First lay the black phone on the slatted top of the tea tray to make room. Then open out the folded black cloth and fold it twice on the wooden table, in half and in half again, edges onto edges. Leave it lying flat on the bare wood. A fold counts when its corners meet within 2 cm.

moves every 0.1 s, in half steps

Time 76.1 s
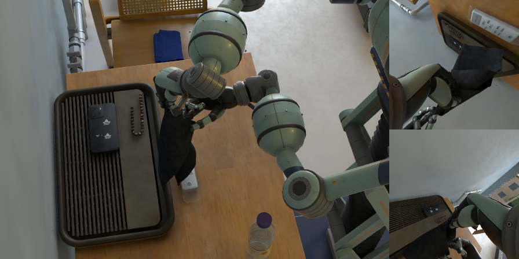C556 R483805472497600504435495576000t515542626i525552626m507552626r490543556e534763527 L495827471434500425570463439016t515468624i524435625m506439625r490460566e566813416

Lt500496500i500503500m500505500
Lt500496500i500503501m500505500
Lt500496500i500503501m500505500
Lt500495500i500504500m500505500
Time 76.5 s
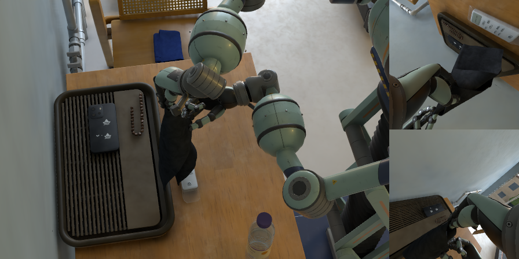C556 R483805472497600504435495576000t515542626i525552626m507552626r490543556e534763527 L495827471434500425570463439007t515464625i524438626m507445625r490460566e566813416

Lt500495500i500506500m500505500
Lt500495500i500506500m500505500
Lt500495500i500506500m500506500
Lt500493499i500507499
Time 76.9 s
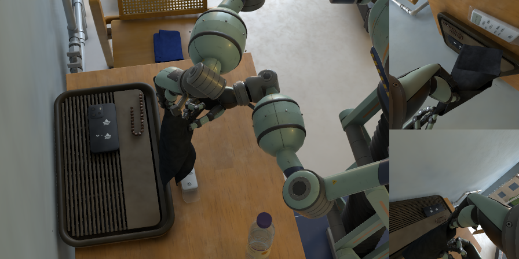C556 R483805472497600504435495576000t515542626i525552626m507552626r490543556e534763527 L495827471434500425570463439000t515462626i524445626m507449627r490460566e566813416

Lt500492499i500507499
Lt500496498i500506499m499504498
Li499506499
Lt501487496m499508496r500500499
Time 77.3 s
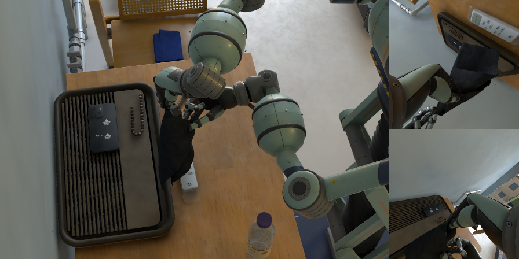C556 R483805472497600504435495576000t515542626i525552626m507552626r490543556e534763527 L495827471434500425570463439000t515464626i524450626m507450627r490460566e566813416

Lt503473490i497509496m498513493r500500497
Lt505461482i495514493m497518489
Lt505459479i495516491m496520487r500500497
Lm495519488r500500497
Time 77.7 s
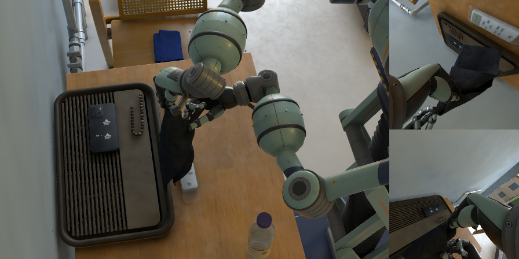C556 R483805472497600504435495576000t515542626i525552626m507552626r490543556e534763527 L495827471434500425570463439000t514461625i523449625m507450626r490460563e566813416

Li495516492m496520488
Lr500500497
Lr500500497
hold
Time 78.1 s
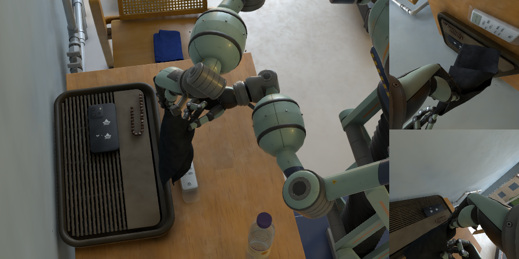C556 R483805472497600504435495576000t515542626i525552626m507552626r490543556e534763527 L495827471434500425570463439000t515461625i524451625m507451627r490459559e566813416

Lr500499497
hold
hold
Lr500499499
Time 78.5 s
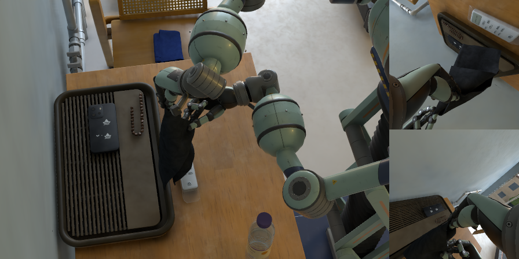C556 R483805472497600504435495576000t515542626i525552626m507552626r490543556e534763527 L495827471434500425570463439000t515461625i524451625m507451627r490458557e566813416

hold
Lr500499499
hold
hold
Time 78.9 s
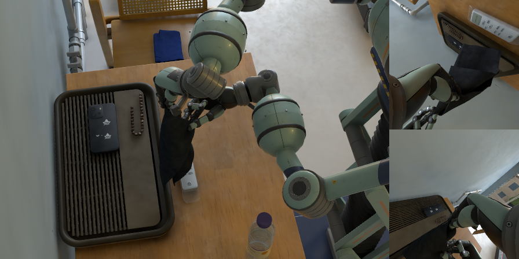C556 R483805472497600504435495576000t515542626i525552626m507552626r490543556e534763527 L495827471434500425570463439000t515461625i524451625m507451627r490457556e566813416

hold
hold
hold
hold
hold
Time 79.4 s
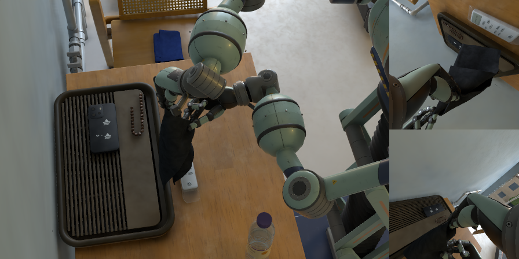C556 R483805472497600504435495576000t515542626i525552626m507552626r490543556e534763527 L495827471434500425570463439000t515461625i524451625m507451627r490457556e566813416

hold
hold
hold
hold
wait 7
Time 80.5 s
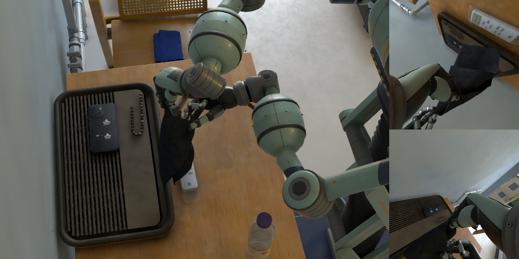C556 R483805472497600504435495576000t515542626i525552626m507552626r490543556e534763527 L495827471434500425570463439000t515461625i524451625m507451627r490457556e566813416

hold
hold
hold
hold
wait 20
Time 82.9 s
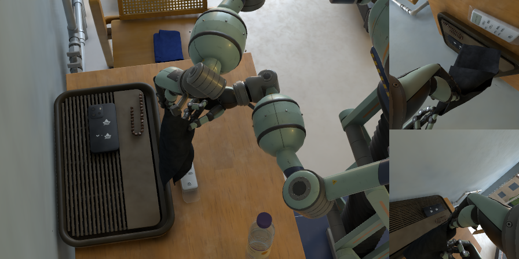C556 R483805472497600504435495576000t515542626i525552626m507552626r490543556e534763527 L495827471434500425570463439000t515461625i524451625m507451627r490457556e566813416

hold
hold
hold
hold
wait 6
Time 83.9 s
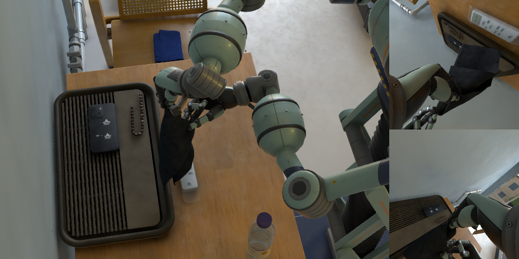C556 R483805472497600504435495576000t515542626i525552626m507552626r490543556e534763527 L495827471434500425570463439000t515461625i524451625m507451627r490457556e566813416

hold
hold
hold
hold
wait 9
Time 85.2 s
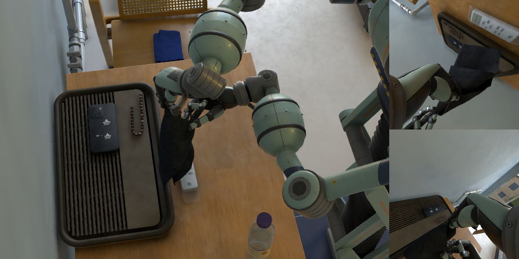C556 R483805472497600504435495576000t515542626i525552626m507552626r490543556e534763527 L495827471434500425570463439000t515461625i524451625m507451627r490457556e566813416

hold
hold
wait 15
Rt503530486i496487494m498489492r500500502
Rt501503497i499505500m500507498r500499505
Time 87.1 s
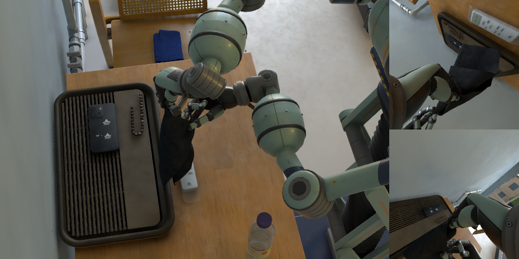C556 R483805472497600504435495576000t515543626i525553626m504552626r490543557e534763527 L495827471434500425570463439000t515461625i524451625m507451627r490457556e566813416

Rt501483499i500522500m501522499r500496507
Rt501478499i500522500m502525500r500497507
Rt500470499i499519498m501521500r500499505
Rt499483500i499510499m500509500r500501504
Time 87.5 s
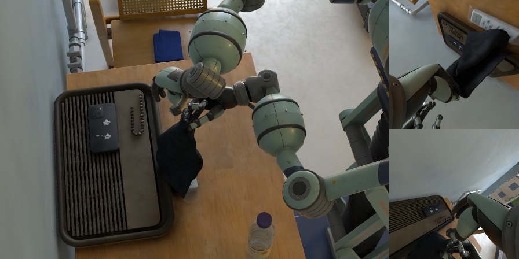C556 R483805472497600504435495576042t516519624i524575626m506578625r490540565e534763527 L495827471434500425570463439000t515461625i524451625m507451627r490457556e566813416

Rt499492500i499504499m500502500
Ri500501500m500499500r500500501
Rt500501500
hold
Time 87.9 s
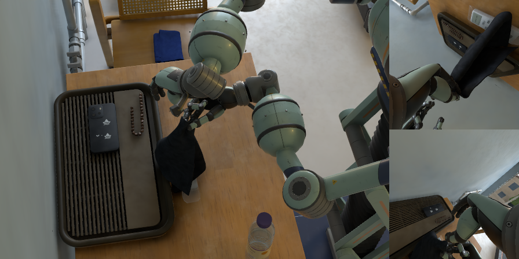C556 R483805472497600504435495576047t515516624i523578625m506578625r490540566e534763527 L495827471434500425570463439000t515461625i524451625m507451627r490457556e566813416

hold
R504500502
R503500514498496500500e500496506 L504492500500502500500
R498500532496490500500e498488530 L506486500500506500500
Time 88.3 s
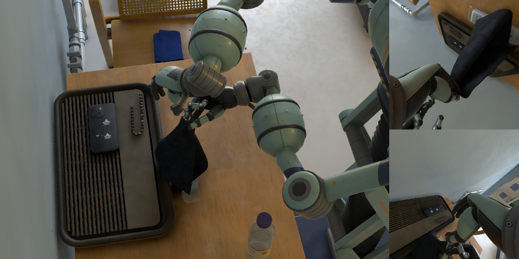C556 R483805473497600504433495574047t515516624i523578625m506578625r490540566e534762529 L495826471433500426569463438000t515461625i524451625m507451627r490457556e566813415

R494498555494484502500e503476562 L510480501500510500500
R493500573494478502500e506474582 L512474501500512500500
R494508587492474499500e513498599 L514478499500514500500
R488494589490472501500 L512460501500514502500
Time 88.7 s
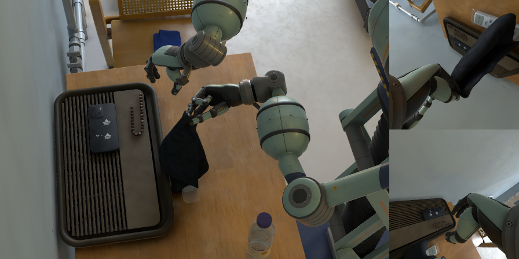C556 R480805489495600497421498561047t515516624i523578625m506578625r490540566e536757549 L497821471426500433562463431000t515461625i524450625m507451626r490457556e565811410

R491504591490470501500 L514470499498514500500
R490504589490470501500 L514466499500516500500
R492504585490472501500 L514466499500518498500
R496508577488472501500 L514468499500520494500
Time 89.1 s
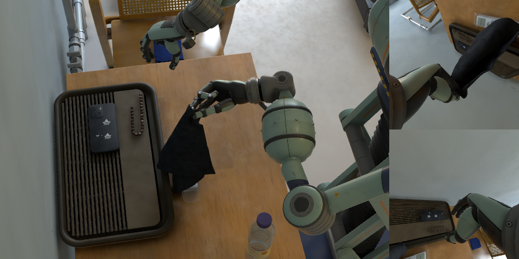C556 R477807508495599489409500542047t515516624i524578625m506578625r490540566e545760574 L499814471418501443552462424000t515461625i524450625m507451626r490457556e565808403

R499516562484474501500 L512472501497520490500
R502522550482476501500 L512474501497522486500e491468465
R507526538480478501500 L512474503497524482500
R508528527480478501500 L510474503496526478500
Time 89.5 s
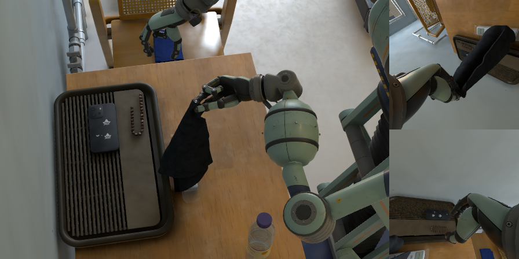C556 R477812518497597474403503525047t515516624i524578625m506578625r490540566e556765590 L501809472410510458533455417000t515460625i524450625m507451626r490457556e563802396

R510528523480480501500 L510476503494526478500
R512530521478480502500 L510476503494526478500
R512532521478480502500 L510478505496526476500
R510532523478480502500 L510476505496526476500
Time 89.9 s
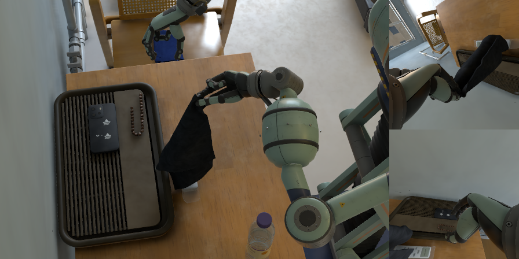C556 R479819522500591460400504509047t515516624i524578625m506578625r490540566e565770598 L503805474406525476508448415000t515460625i525450625m507451627r490457556e562794390

R510532521478480502500 L510476505494526476500
R511532519478480502500 L510476505494526476500
R511530517478480502500 L508478505494526476500
R511530517478480500500 L508478505494526478500
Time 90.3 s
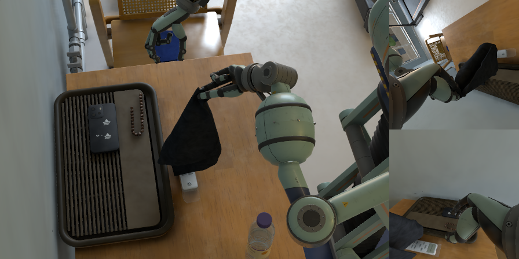C556 R481825526506584446400503493047t515516624i524578625m506578625r490540566e571773603 L504800475409541493482445418000t515460625i525450625m507451627r490457556e560785386

R511530511478480500500 L508480505494526478500
R510530505478482498500 L508482505492526478500
R512530499478482496500 L508486505489528481500
R513530491477480494500 L509488507487530483500
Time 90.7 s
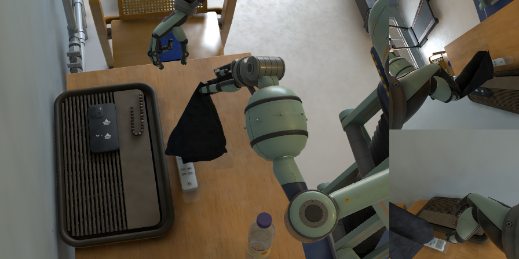C556 R483832527516573434402503479047t515516624i524578625m506578625r490540566e572779603 L506797477416554508458444429000t515460625i525450625m507451627r490457556e559778385

R515528485477480492500 L509490507487528485500
R515528485475480492500 L509490507487528487500
R515526483475480492500 L509490509487528487500
R513526483477482492500 L509490507485528487500
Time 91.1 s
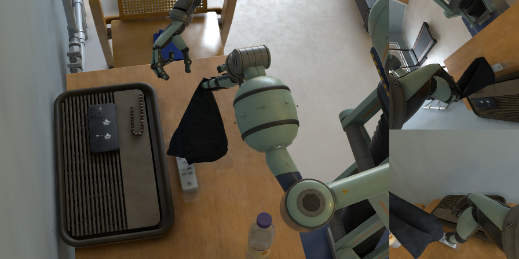C556 R485838523531559426407503464047t515516624i524578625m506578625r490540566e570789598 L507796479425564519438443446000t515460625i525450625m507451627r490457556e557773388

R513528483477482492500 L507490508485528487500
R515528483477480492500 L507490508485530487500
R515526483477482492500 L507490508487528487500
R513522485479484493500e465554428 L507492508489524489500t504462480
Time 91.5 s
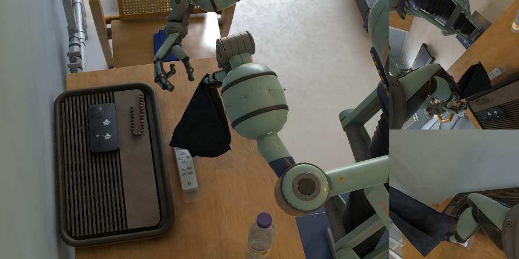C556 R488844519545544422413501451047t515516624i524578625m506578625r490540566e566799589 L508794481437573527423446466000t516460625i525450625m507451627r490457556e555769395

R511518489486488495500e467546432 L507494508491518491500
R511514491490492495500e468532440 L506494506491514493500
R508506495494494496500e472520450
hold
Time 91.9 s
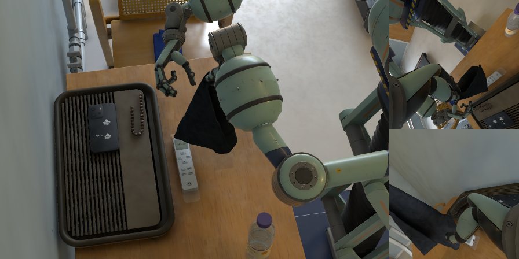C556 R489847518551537422416500445047t515516624i524578625m506578625r490540566e563805582 L509794482443577528418448476000t516460625i525450625m507451627r490457556e553766399

hold
hold
hold
L504498500500502500500
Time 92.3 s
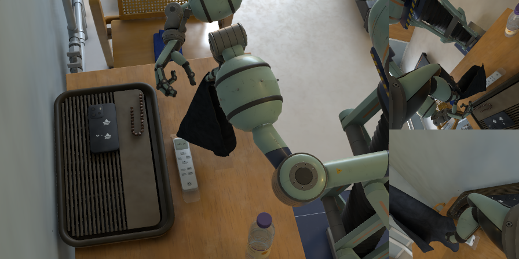C556 R489847518551537422416501445047t515516624i524578625m506578625r490540566e563806582 L509794482442577528418448476000t516459625i525450625m507451627r490457556e553767399

hold
hold
L504498502
hold
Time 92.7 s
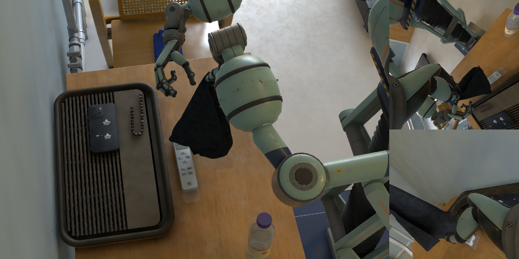C556 R489847518551537422416501445047t515516624i524578625m506578625r490540566e563806582 L509794482443577529418448476000t516459625i525450625m507451627r490457556e553767399

hold
hold
hold
L504498500
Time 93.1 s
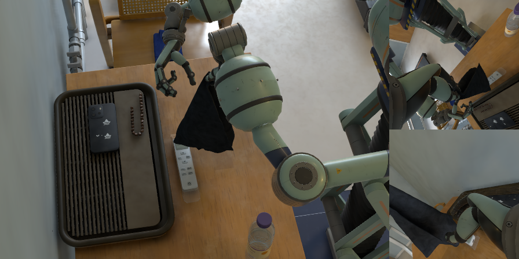C556 R489847518551537422416501445047t515516624i524578625m506578625r490540566e563806582 L509794482443577529418448476000t516459625i525450625m507451627r490457556e553767399

hold
hold
hold
hold
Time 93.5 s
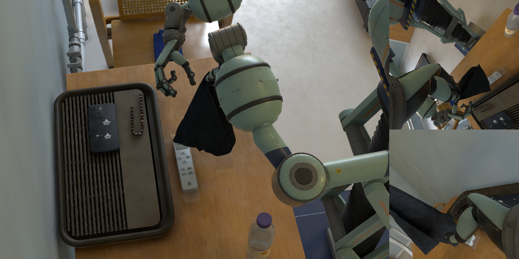C556 R489847518551537422416501445047t515516624i524578625m506578625r490540566e563806582 L509794482443577529418448476000t516459625i525450625m507451627r490457556e553767399

hold
hold
hold
hold
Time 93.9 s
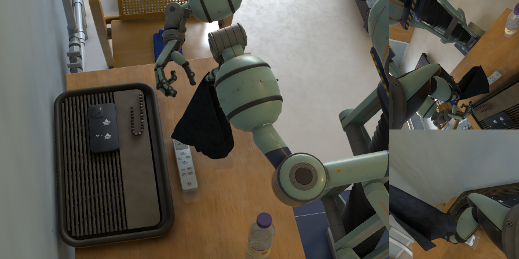C556 R489847518551537422416501445047t515516624i524578625m506578625r490540566e563806582 L509794482443577529418448476000t516459625i525450625m507451627r490457556e553767399

hold
hold
hold
hold
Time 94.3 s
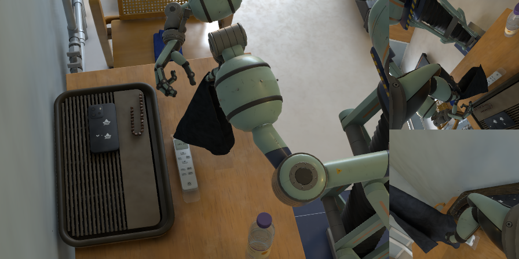C556 R489847518551537422416501445047t515516624i524578625m506578625r490540566e563806582 L509794482443577529418448476000t516459625i525450625m507451627r490457556e553767399

hold
hold
hold
hold
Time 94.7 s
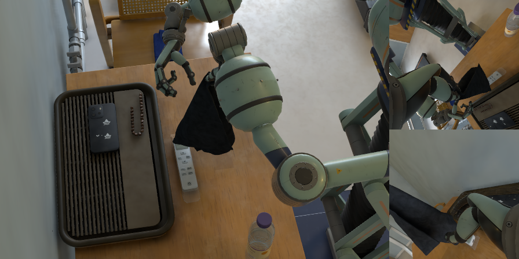C556 R489847518551537422416501445047t515516624i524578625m506578625r490540566e563806582 L509794482443577529418448476000t516459625i525450625m507451627r490457556e553767399

hold
hold
hold
hold
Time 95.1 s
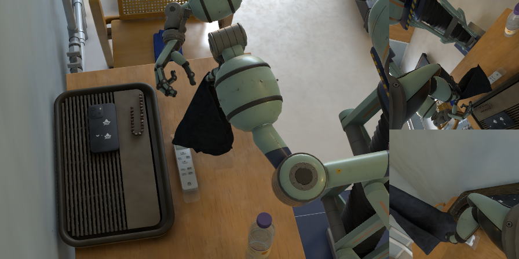C556 R489847518551537422416501445047t515516624i524578625m506578625r490540566e563806582 L509794482443577529418448476000t516459625i525450625m507451627r490457556e553767399

hold
hold
hold
hold
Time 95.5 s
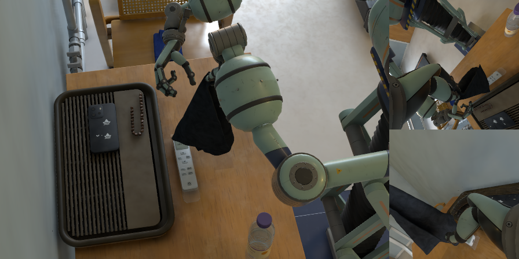C556 R489847518551537422416501445047t515516624i524578625m506578625r490540566e563806582 L509794482443577529418448476000t516459625i525450625m507451627r490457556e553767399

hold
hold
hold
hold
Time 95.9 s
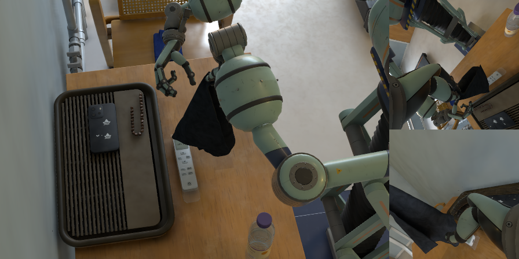C556 R489847518551537422416501445047t515516624i524578625m506578625r490540566e563806582 L509794482443577529418448476000t516459625i525450625m507451627r490457556e553767399

hold
hold
hold
hold
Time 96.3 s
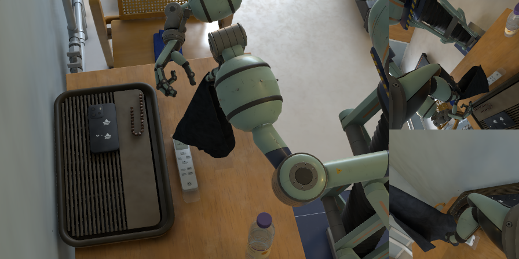C556 R489847518551537422416501445047t515516624i524578625m506578625r490540566e563806582 L509794482443577529418448476000t516459625i525450625m507451627r490457556e553767399

hold
hold
hold
hold
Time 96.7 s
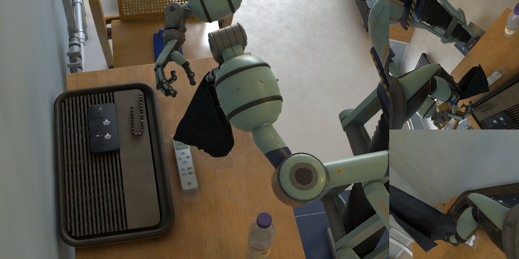C556 R489847518551537422416501445047t515516624i524578625m506578625r490540566e563806582 L509794482443577529418448476000t516459625i525450625m507451627r490457556e553767399

hold
hold
hold
hold
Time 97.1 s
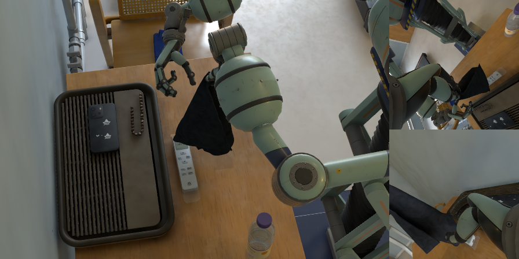C556 R489847518551537422416501445047t515516624i524578625m506578625r490540566e563806582 L509794482443577529418448476000t516459625i525450625m507451627r490457556e553767399

hold
hold
hold
hold
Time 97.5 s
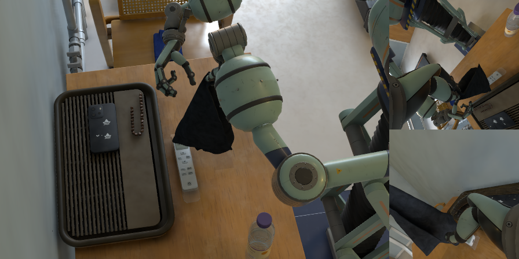C556 R489847518551537422416501445047t515516624i524578625m506578625r490540566e563806582 L509794482443577529418448476000t516459625i525450625m507451627r490457556e553767399

hold
hold
hold
hold
